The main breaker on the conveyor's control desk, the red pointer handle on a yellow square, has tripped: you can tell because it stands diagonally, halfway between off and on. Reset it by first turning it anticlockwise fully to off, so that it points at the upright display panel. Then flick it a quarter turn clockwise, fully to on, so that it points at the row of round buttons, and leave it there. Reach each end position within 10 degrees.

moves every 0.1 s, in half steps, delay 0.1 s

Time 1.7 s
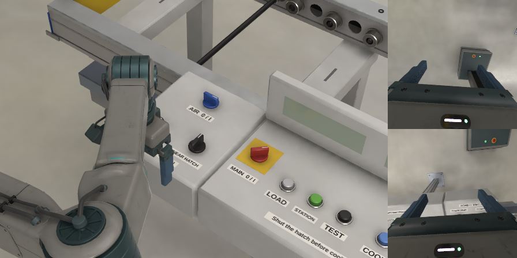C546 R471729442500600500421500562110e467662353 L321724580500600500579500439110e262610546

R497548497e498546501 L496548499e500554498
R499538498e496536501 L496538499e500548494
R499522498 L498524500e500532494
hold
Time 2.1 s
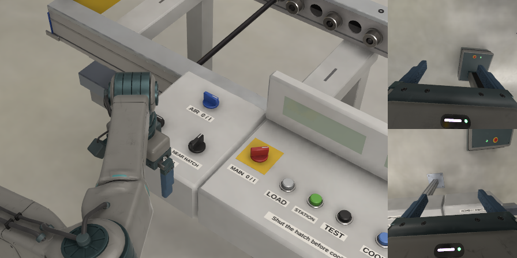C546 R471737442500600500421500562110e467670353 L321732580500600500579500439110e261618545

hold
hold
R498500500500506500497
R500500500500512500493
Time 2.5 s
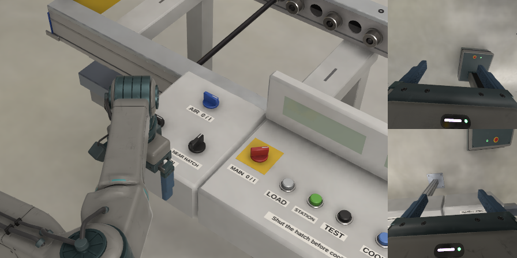C546 R471737442500600500421500562110e466670353 L321733580500600500579500439110e261619545

R502500500500522500500
R504498501500530500490
R506498501500540500500
R508500502500546498497
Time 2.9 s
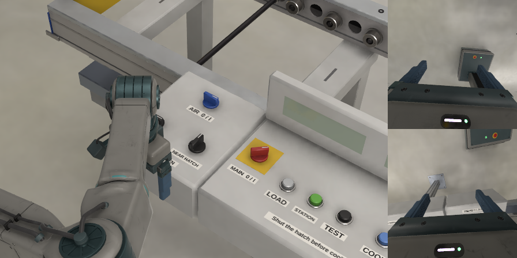C546 R472737443500600500429500571100e466667354 L321733580500600500579500439110e261619545

R509500504500550498500
R513500507500550500496
R514500510500550500500
R516500510500552500497
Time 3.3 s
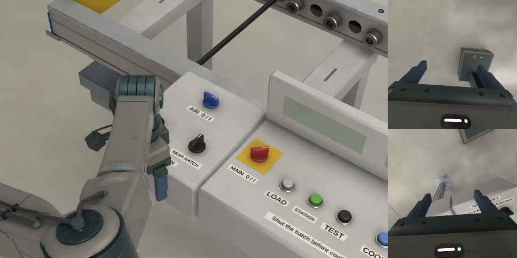C546 R473738444500600500451500587093e466660357 L321733580500600500579500439110e261619545

R518500511500552500500
R520500509502552500496
R522502510502550500500
R524502512502550500497
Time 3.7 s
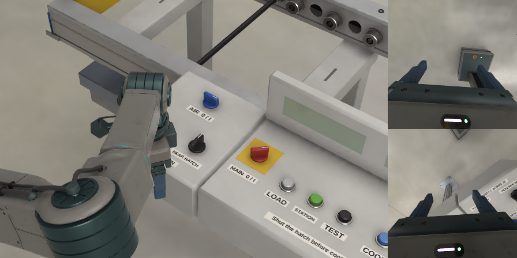C546 R477738446500600500478500598086e465655361 L321733580500600500579500439110e261619545

R524502512500550498500
R525500515500552498497
R527500517500552500500
R529500518500552500496
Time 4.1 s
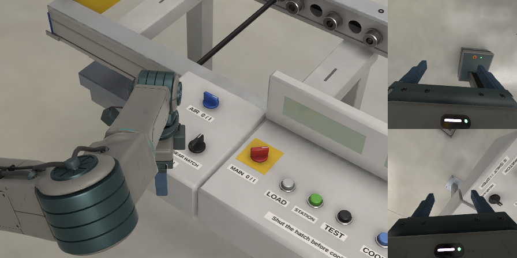C546 R481739448500600500507500600080e465648367 L321733580500600500579500439110e261619545

R530502518500552500500
R533502517500550500497
R533502517500550500500
R532502519500550498497
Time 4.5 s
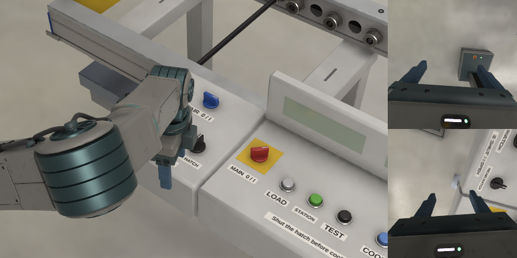C546 R486740451500600500535500594073e465642375 L321733580500600500579500439110e261619545

R532502519500552498500
R532500519500552498496
R534502519500552500500
R534502519500550500497
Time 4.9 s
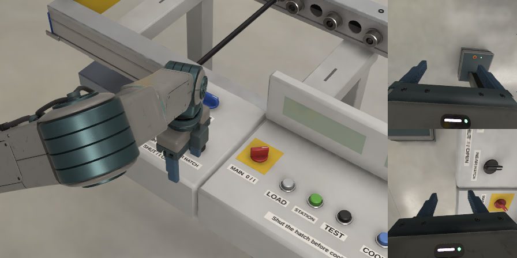C546 R492740454500600500560500580066e465638382 L321733580500600500579500439110e261619545

R536504520502552500500
R536502520502552499497
R536502520500552498500
R534502519500550500496
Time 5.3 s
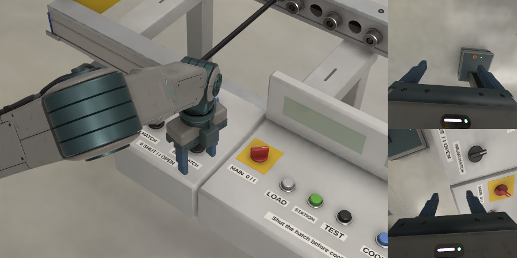C546 R498741458500600500581500559060e466636390 L321733580500600500579500439110e261619545

R534502519500550500500
R534502519500550500497
R535502517500552498500
R534502519500552498496
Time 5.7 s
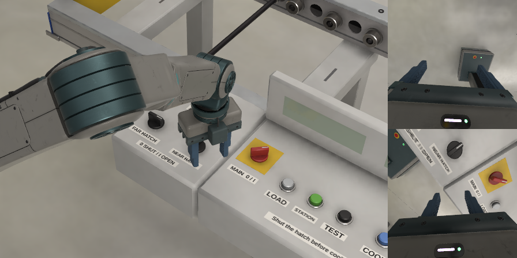C546 R504742461500600500594500534053e467635397 L321733580500600500579500439110e261619545

R534502519500552498500
R534502519500550500497
R532502519500550500500
R532502519500550500500
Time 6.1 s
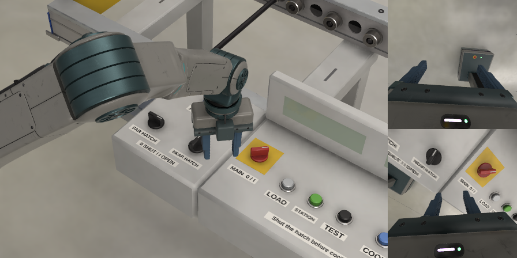C546 R510743464500600500600500506046e468635404 L321733580500600500579500439110e261619545

R532502519500552498500
R531502516500552498500
R531500516502552500500
R531500516502550500500
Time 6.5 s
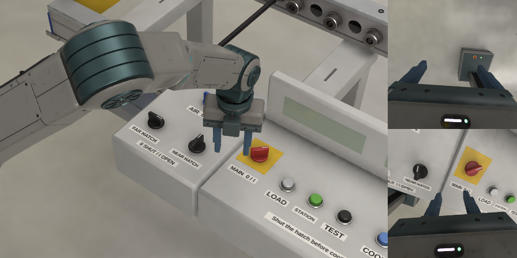C546 R515743468500600500597500477046e468636410 L321733580500600500579500439110e261619545

R531500516500550500500
R529502516500550500500
R527500517500552498500
R525500517500552498500
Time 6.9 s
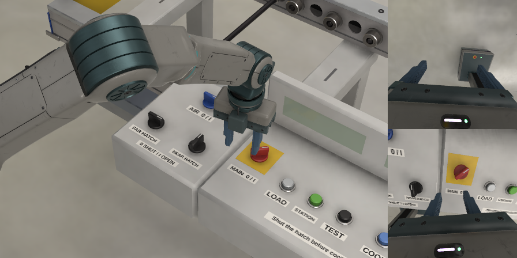C546 R520744470500600500587500451046e469638416 L321733580500600500579500439110e261619545

R523500514500552498500
R522500512500552500500
R520500511500552500500
R518500509500550500500
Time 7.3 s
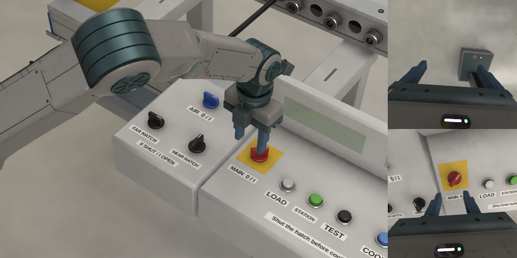C546 R524744473500600500569500428046e470639420 L321733580500600500579500439110e261619544

R516502508500550500500
R516502508500550500500
R513500507500552500500
R511500505500552500500
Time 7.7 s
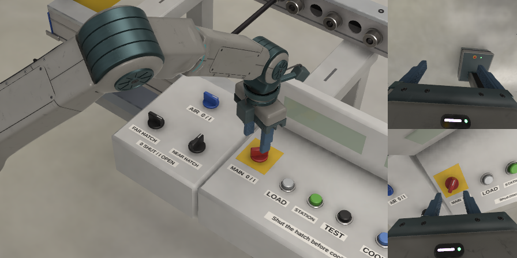C546 R527745475500600500546500411046e471641423 L321733580500600500579500439110e261619544

R509498504500548498500
R507498504500542498500
R505498503500534498500
R503498503500524500500
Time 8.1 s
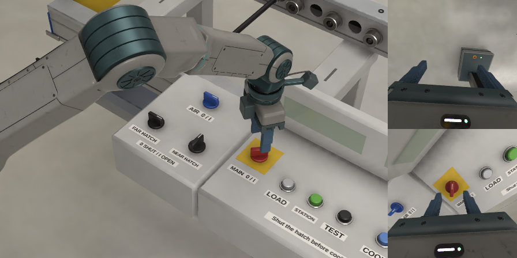C546 R529745476500600500519500402046e471642425 L321733580500600500579500439110e261619544

R502498500500514500500
hold
hold
hold
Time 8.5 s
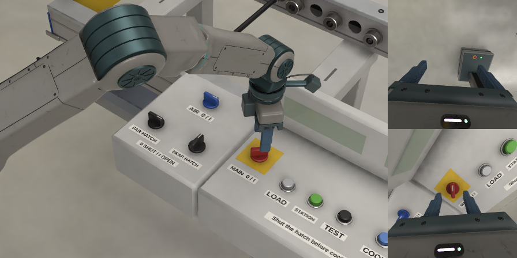C546 R530746476500600500513500401046e471642425 L321733580500600500579500439110e261619544

hold
hold
R497496497
R495494497
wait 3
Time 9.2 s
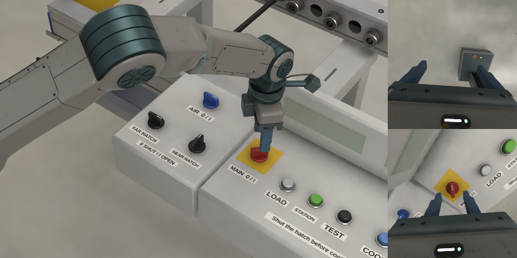C546 R530745476500600500513500401046e471642425 L321733580500600500579500439110e261619545

hold
R498498500500502500497
R498500500
R496504499
R496508499
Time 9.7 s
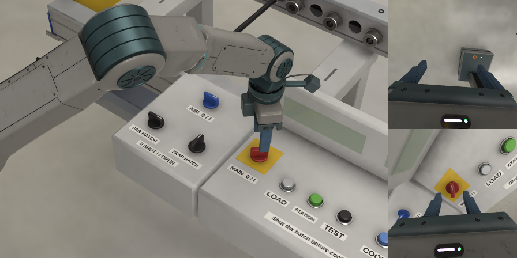C546 R529745476500600500512500401043e471642425 L321733580500600500579500439110e261619544

R498512500500500500496
R498514500
R500512500
R499512498
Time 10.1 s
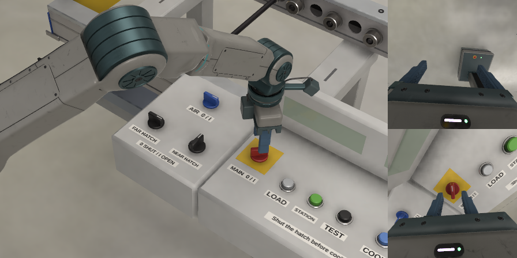C546 R529748476500600500512500401039e472643426 L321733580500600500579500439110e261619544

R499510498500500500495
R497512497
R497512497
R496514499
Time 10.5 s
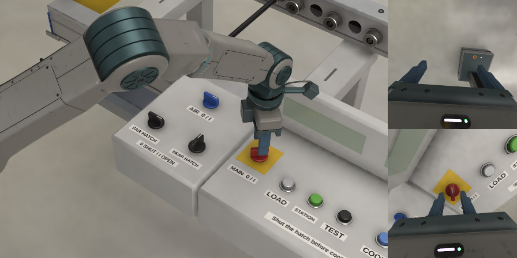C546 R529750476500600500512500401034e472644426 L321733580500600500579500439110e261619544

R496514499500500500496
R496512499
R498512500
R498512500
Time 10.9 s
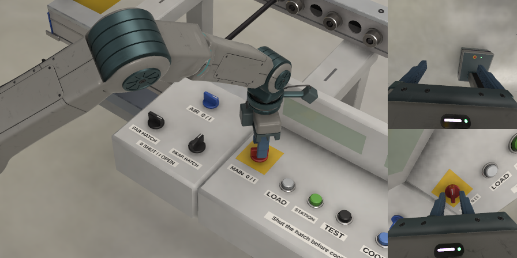C546 R529753476500600500512500401030e473645427 L321733580500600500579500439110e261619544

R498512500500500500496
R499512498
R499512498
R499508498
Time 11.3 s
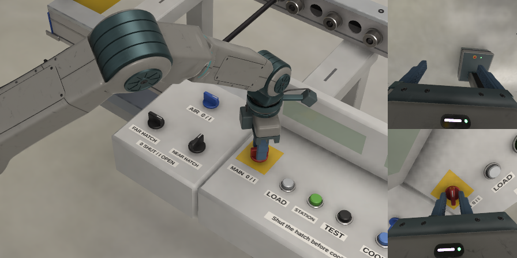C546 R529756476500600500512500401026e473647428 L321733580500600500579500439110e261619544

hold
hold
R497498497
hold
hold
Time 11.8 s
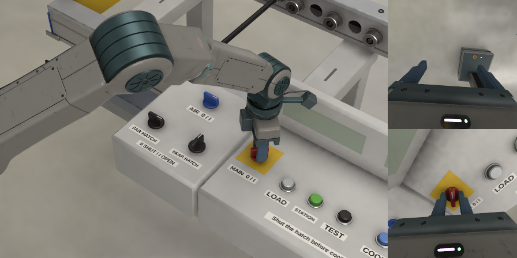C546 R529756476500600500512500401026e473647428 L321733580500600500579500439110e261619544

R498498500502500500474
hold
hold
hold
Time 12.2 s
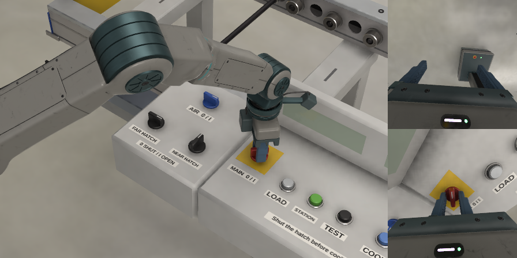C546 R529756476500600500512500401026e473647428 L321733580500600500579500439110e261619544

hold
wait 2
R498496500500500498500
hold
hold
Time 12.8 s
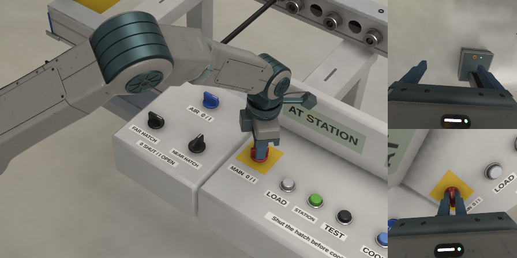C546 R529756476500600500512500401010e473647428 L321733580500600500579500439110e261619545

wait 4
R498496501
hold
hold
R498496501500494500500
R498496501500488500500
R498496500500478500500
R498496500500470498500
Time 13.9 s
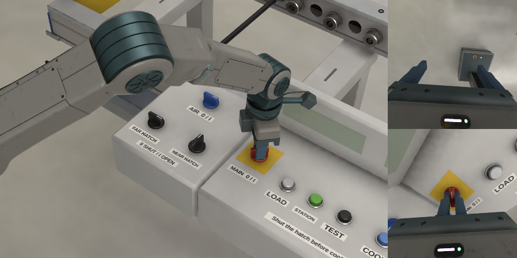C546 R529756476500600500516500401010e473647428 L321733580500600500579500439110e261619544

R498496500500462498500
R500496500500458498500
R500496500500456500500
R498496500500456500500
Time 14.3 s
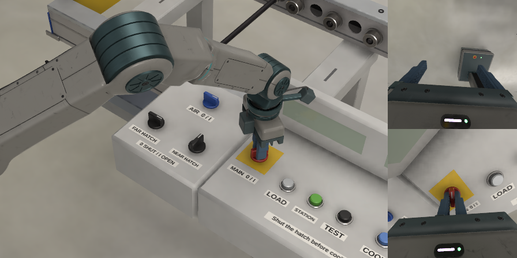C546 R529756476500600500535500406010e473647428 L321733580500600500579500439110e261619545

R498496500500456498500
R498496501500456498500
R498496501500458500500
R498496501500460500500
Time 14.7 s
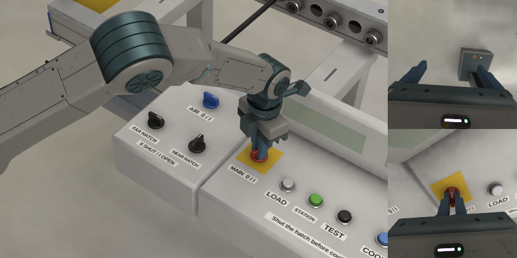C546 R529756476500600500557500418010e473647428 L321733580500600500579500439110e261619545

R498496501500464500500
R498496501500468500500
R498496501500474500500
R498496501500478500500
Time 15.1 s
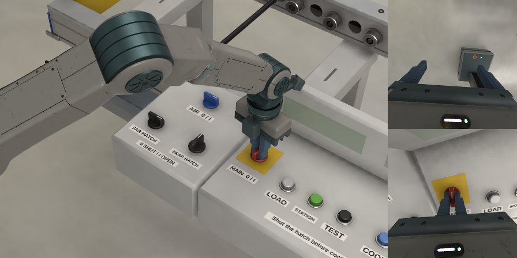C546 R529756476500600500572500430010e473647428 L321733580500600500579500439110e261619545

R498496501500482500500
R498496501502486500500
hold
hold
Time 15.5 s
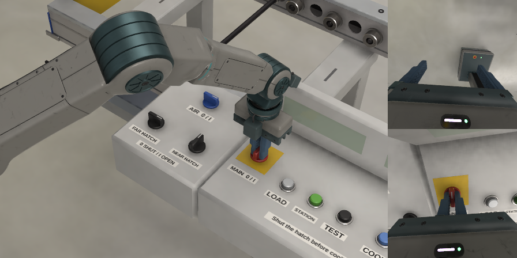C546 R529756476500600500578500438010e473647428 L321733580500600500579500439110e261619545

hold
hold
R496498501500516500500
R496496501500534500500
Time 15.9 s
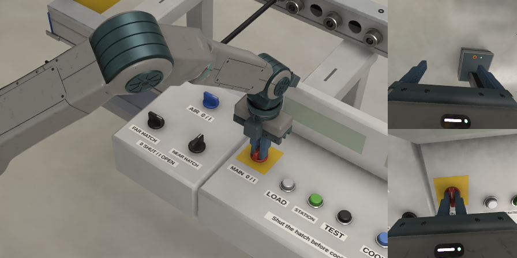C546 R529756476500600500578500438010e473647428 L321733580500600500579500439110e261619545

R498496501500560500500
R498496501500580500500
R498496501500600500500
R498496501500614500500
